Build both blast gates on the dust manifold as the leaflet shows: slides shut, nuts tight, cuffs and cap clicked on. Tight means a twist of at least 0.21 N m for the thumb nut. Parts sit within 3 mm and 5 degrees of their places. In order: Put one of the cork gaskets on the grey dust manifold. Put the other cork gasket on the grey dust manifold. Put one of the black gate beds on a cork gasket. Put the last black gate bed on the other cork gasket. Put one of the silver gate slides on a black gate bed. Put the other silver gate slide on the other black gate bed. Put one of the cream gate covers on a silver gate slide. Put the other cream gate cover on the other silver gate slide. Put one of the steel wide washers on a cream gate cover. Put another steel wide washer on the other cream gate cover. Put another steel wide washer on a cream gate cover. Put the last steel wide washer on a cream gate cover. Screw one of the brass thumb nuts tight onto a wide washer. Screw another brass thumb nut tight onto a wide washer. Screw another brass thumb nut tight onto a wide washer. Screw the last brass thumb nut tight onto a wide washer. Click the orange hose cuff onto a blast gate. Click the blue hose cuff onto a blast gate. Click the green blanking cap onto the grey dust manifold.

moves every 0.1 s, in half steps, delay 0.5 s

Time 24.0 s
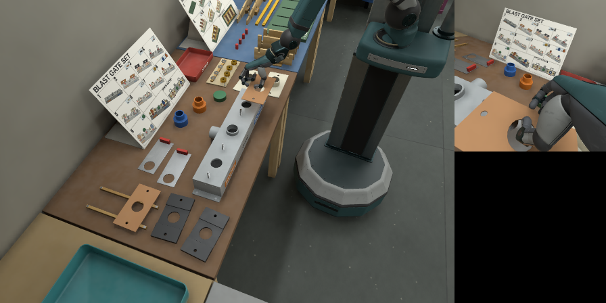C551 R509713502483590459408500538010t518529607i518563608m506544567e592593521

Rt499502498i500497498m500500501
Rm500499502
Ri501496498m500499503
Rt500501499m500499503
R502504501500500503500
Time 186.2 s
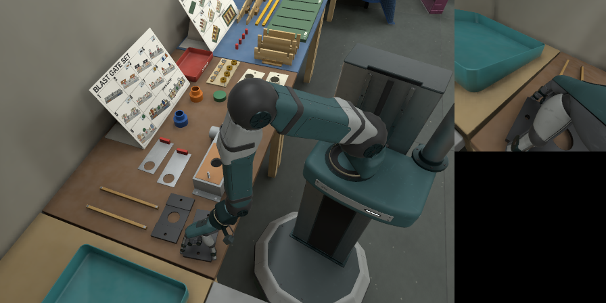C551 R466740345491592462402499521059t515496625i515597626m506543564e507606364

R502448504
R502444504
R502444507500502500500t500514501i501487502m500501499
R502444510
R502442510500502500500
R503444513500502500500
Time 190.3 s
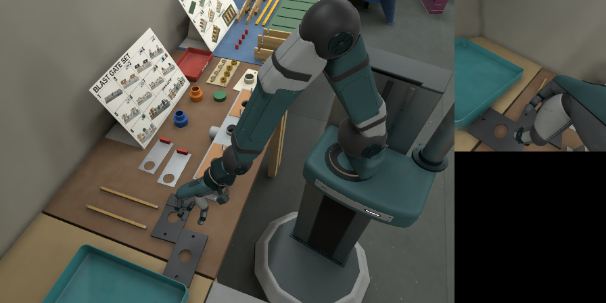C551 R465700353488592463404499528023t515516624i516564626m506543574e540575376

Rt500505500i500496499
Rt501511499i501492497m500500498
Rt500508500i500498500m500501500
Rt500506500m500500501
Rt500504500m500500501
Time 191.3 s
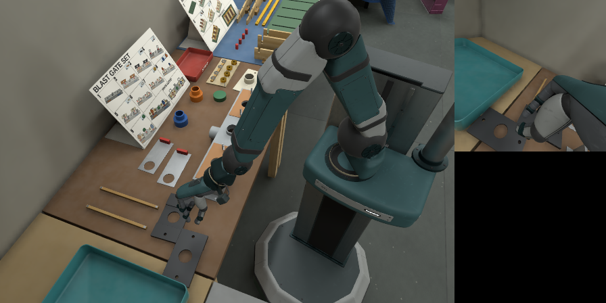C551 R465700353488592463404499528006t515526624i517551625m506544574e540575376

Rt500498501i499508502
Rt500483503i498526504
Rt499466502i498539502
Rt500461498i500544496
Rt500472496
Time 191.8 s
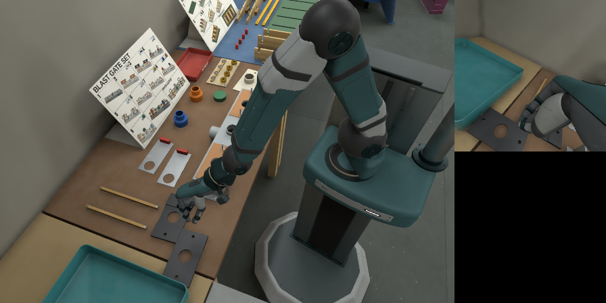C551 R465700353488592463404499528000t515534624i517551625m506544574e540575376

Rt501484496
Rt500493498i500507498
hold
hold
hold
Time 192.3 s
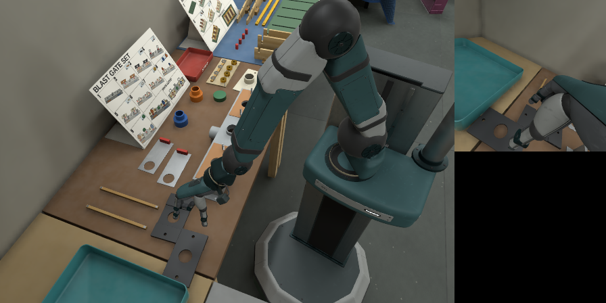C551 R465700353488592463404499528062t515495625i515599626m506544574e540575376

R493516496499502502500t500504501
R484534492497502503500t500509503i500495502m500500499
R472556484496502502500t500509501i500496501m499500500
R463572479495502503500t500512500i500489501m500500501
R455588476493502505500t500510497i500487498m500500501
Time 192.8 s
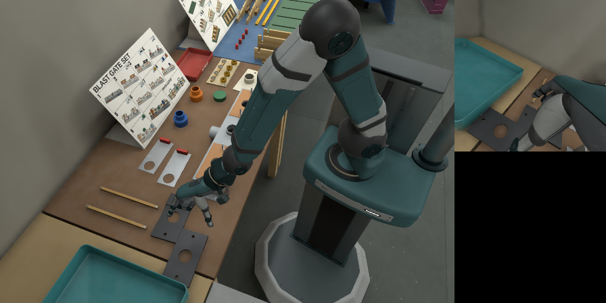C551 R465700353488592463404499528072t515488623i515605624m506544574e540575376

R452598473493502505500t500509492i500488494
R457596477492504504500t500511485i500487483
R466582482t501510485i501489484
R478560489496502502500t501512490i501490490
R488540495t500505495i500497497
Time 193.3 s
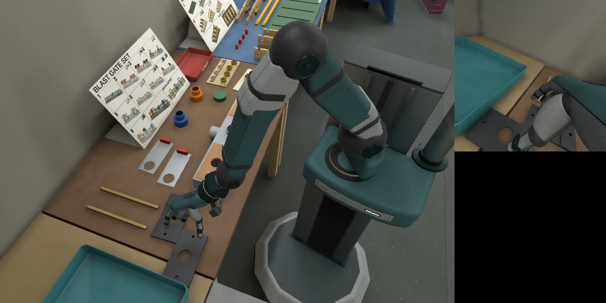C551 R457715349485590459404497529050t515503624i515592625m506544575e522587371

R496520499i500496500
R498508499499500502500t500500499i500499500m500500499
R500500500t500503499i500497499m500500498
Rt500500501i500499500m500500499
Rt500502500i500496499m500500499
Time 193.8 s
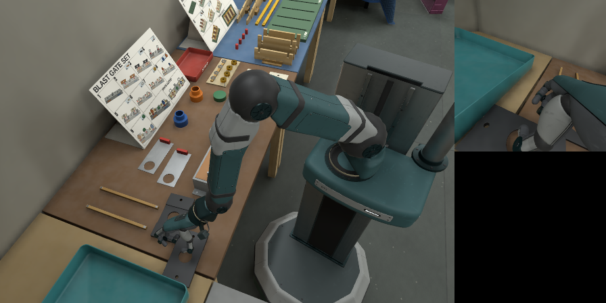C551 R449734345483588456405497531025t516519607i516575608m506544575e507605367

Rt500499500i500499500m500500501
R500506500t501501500
R500516500t500502500i500498500m501500500
R499524502t501505499i501495499m500500497
R499528502t500501500i500501501m500500501
R499526502t500499500m500500501
R500522500i499504501m500500502
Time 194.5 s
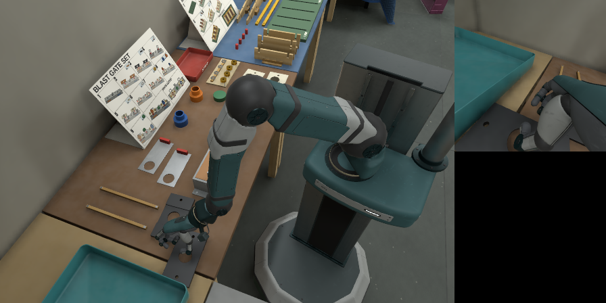C551 R449735345482588456405497531022t516520606i517571607m506544574e506606367

R500516500
R500508500
hold
hold
Rt501504501i501495500
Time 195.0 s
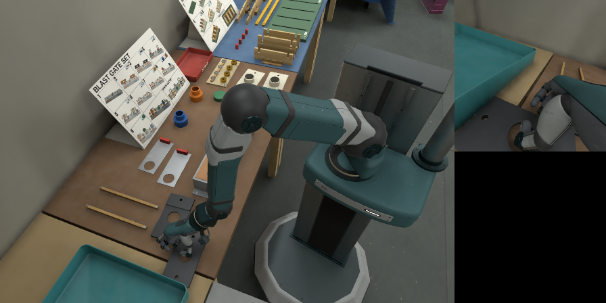C551 R448741345483588456405497531020t516522606i517571608m506544574e503612366

hold
Rt501504500i501495500
Ri500495500
Rt500502500i500495500
Rt500502500i501495500
Rt500503500i500499500
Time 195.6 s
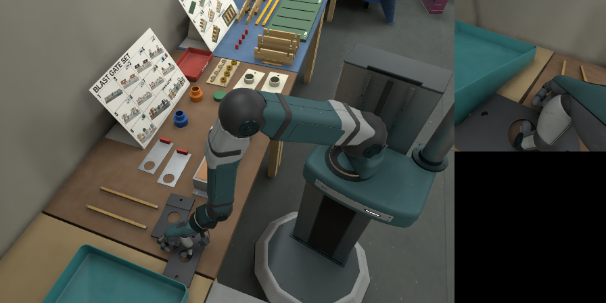C551 R448743345483588456405497531018t517524607i517570608m506544574e503613366

Ri500501500
Rt500502498i500496498m500500499
Ri501495498m500500497
Rt500502499i501494498
Rt500503499m500500497
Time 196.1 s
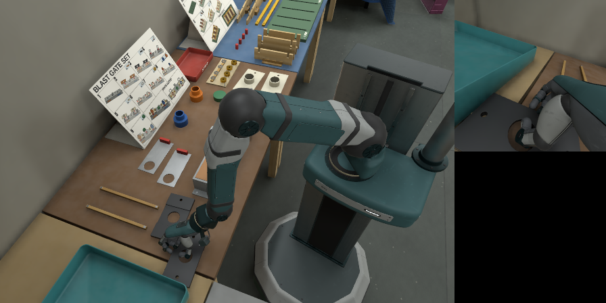C551 R449743345482588456405497531010t517528607i518564608m506544574e503613366

Rt500504498i501494497m500500497
Rt500505498i501493497m500500497
Ri501492497m500500497
Rm500500497
Rm500500497
Rt501507497i502491496m500500497
Rt501507496i502490495
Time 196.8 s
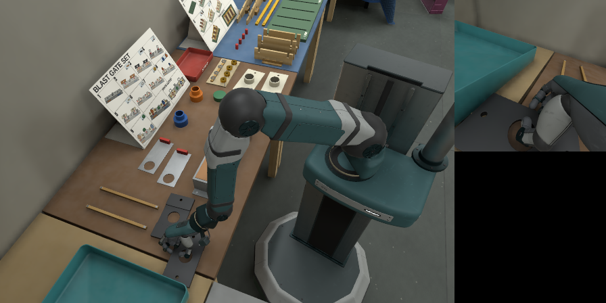C551 R449743345482588456405497531010t518529607i518563608m506544569e503613366

Rt500508496m500501498
Rt500509496i502489495
Rt500505497i501492496m500501498
hold
hold
Rt500507496i502490495
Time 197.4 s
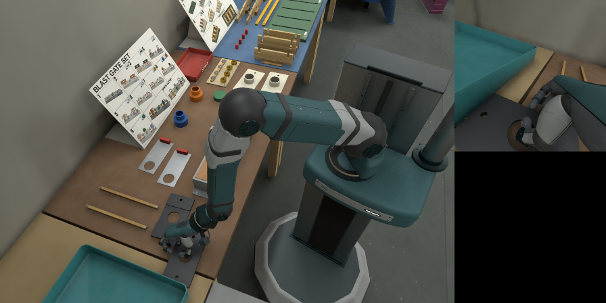C551 R449743345482588456405497531010t518529607i518563609m506545563e503613366

R500502500500500500500t500509495i502489494
Rt500510495i502488493
Rt500509496i502489495
Rt501510495i503488493
Rt501511495i503486493
R499498502t500513494i502485492
R500486503
R502474507t500511494i502487493
R503464513500502500500t500507496i502491496
R505460519500504500500t500505496i501493496
R499458536500508500500t500507496i501491496
R496458551500512500500t500508495i501490495
R494458563500514500500t501510494i502489494
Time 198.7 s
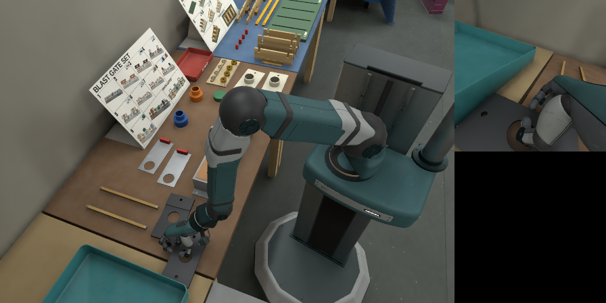C551 R449740345482588456405497531010t518529608i518563608m506545562e504610366

R492460566500514500500t501511493i502488493
R494466557500512500500t501513493i503486493
R494474545500510500500i503486492
R497486526
hold
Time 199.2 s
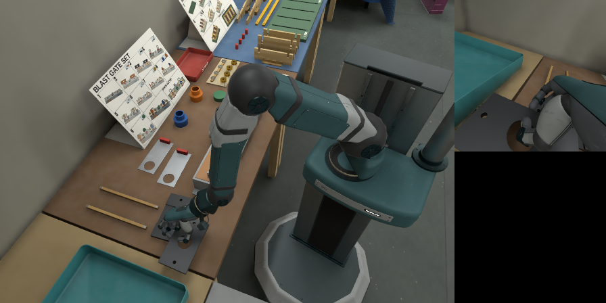C551 R448730356479588457408497539010t517529608i518563608m506545562e509601373

hold
hold
B502500495
B509500482
R500500500 B518499464
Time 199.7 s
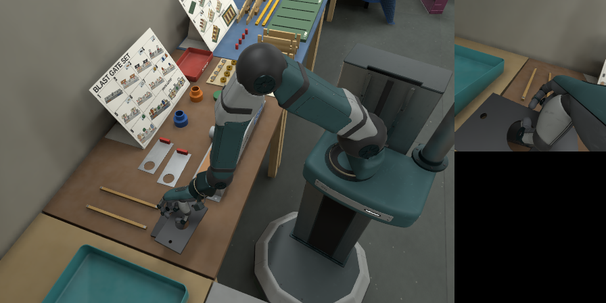C551 R447724365475588459411496546010t518528608i519562608m506545562e512596378

R498500499 B526499448
R497500500 B530498440
B531498439
R500500503498500499500 B527499446
R500500500t501514492i502486493 B521499461
B511500478
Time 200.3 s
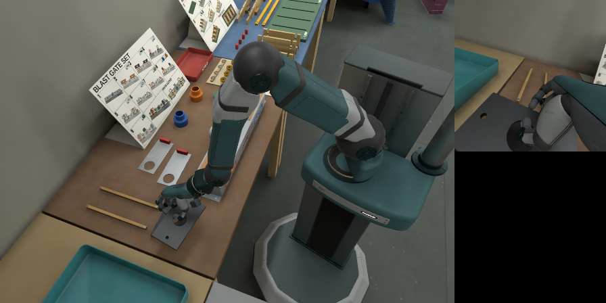C551 R443724372472588461415496552010t518528608i519562608m506545562e507596380

R503498500
R504498498
hold
R498500499
hold
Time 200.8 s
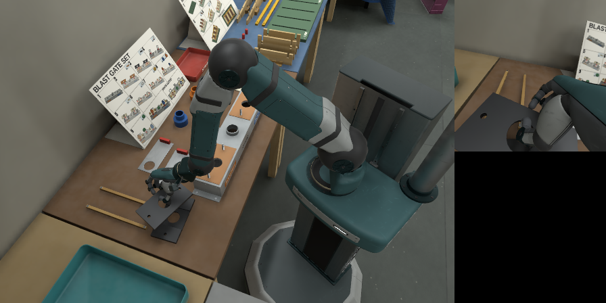C551 R431724388466588467426497567010t518529608i519562608m506545562e497596384

R500498500
hold
hold
hold
R497500500
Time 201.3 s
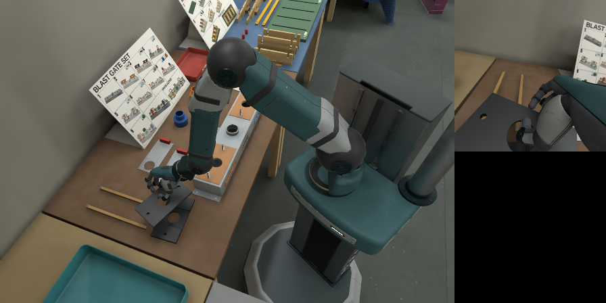C551 R432724388466588467426497567010t518529608i519562608m506545562e498596384

R484502500504496498500
R467504499508490494500
R446506496512482492500
R429508495516478490500
R419510495519474490500
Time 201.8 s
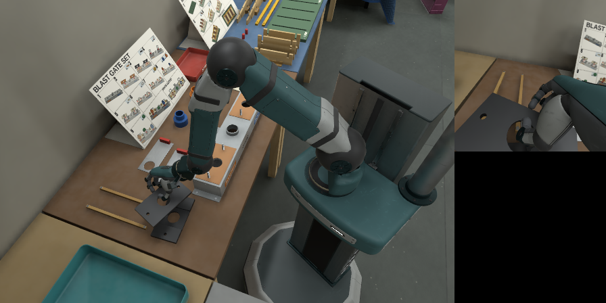C551 R431724388466588467426497567010t518529608i519562608m506545562e498596384

R414510494520472488500
R417510493519474490500t502514491
R423512496518476491500i501487494
R443518497514482493500
R463524498508488496500
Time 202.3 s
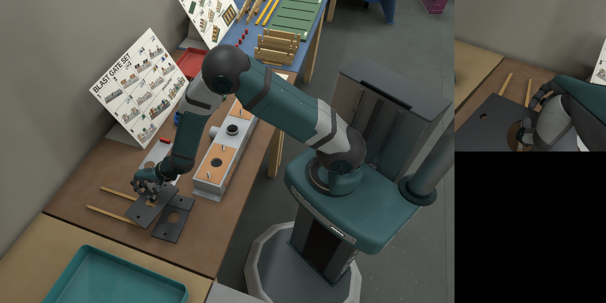C551 R417727388478594473416495554010t518529608i519562608m506545562e493601383

R483526499504494498500
R496526499
R502526501
R502524501
R500522500
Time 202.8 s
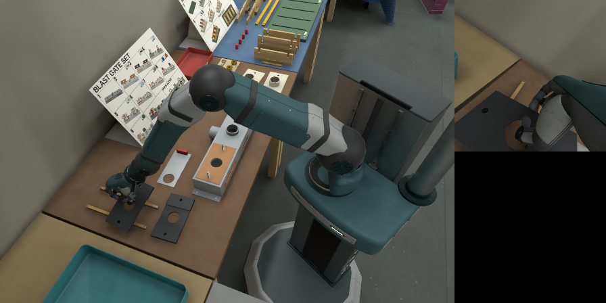C551 R400732387490598483407496536010t519529607i518563609m506545562e486612382

R501520498
R500512500
Rt499510496i502489495
Rt500504498i501496498
Rt500499500i500501500
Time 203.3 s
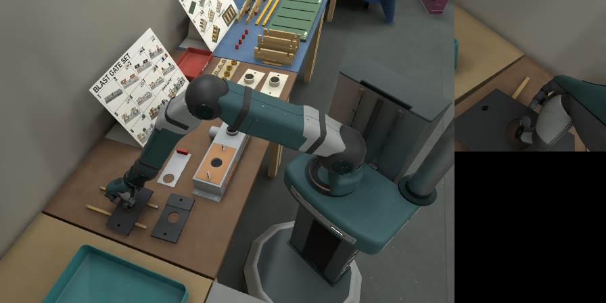C551 R399738387490598484406497535010t520529607i518563609m506545562e484617382

Rt500497500i500503500
Rt499494501i499506500
Rt498494500i499509499m500499505
Rt498497499i499506499m500498507
Rt498499499i500502499m500499509
Rm500500506
Ri500499500m500500504
